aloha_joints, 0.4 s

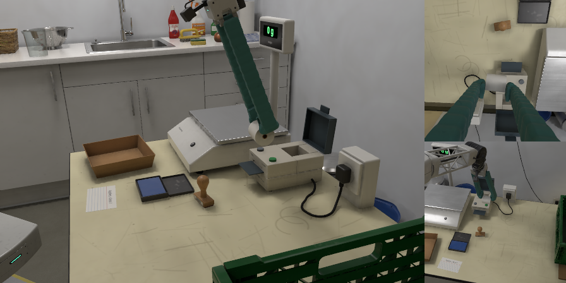R joints -27 16 94 5 50 -15, 833 416 213, 28 21 -94, -63 78 -1, 55. Torso joints 180. Camera 1142 -459 521, -42 83 -37, 89 45 -3
[-0.464, 0.278, 1.641, 0.083, 0.875, -0.260, 0.29, 0.180]

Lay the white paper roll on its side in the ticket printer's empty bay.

[-0.527, 0.389, 1.528, 0.126, 0.852, -0.316, 0.28, 0.180]
